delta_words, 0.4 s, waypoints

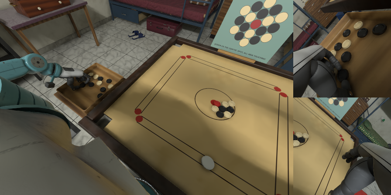R 399 276 52, 0 100 0, 67 0 74, 96, tips 15 -12 123, 21 106 124, 4 106 125. L -343 485 429, 0 100 0, -71 0 -70, 17, tips 16 -24 107, 17 -68 108, 6 -45 64. Camera 1146, 0 81 59, 100 0 0

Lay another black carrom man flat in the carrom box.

R right 0 L right 0 open 6t500504500i499495500m500500500
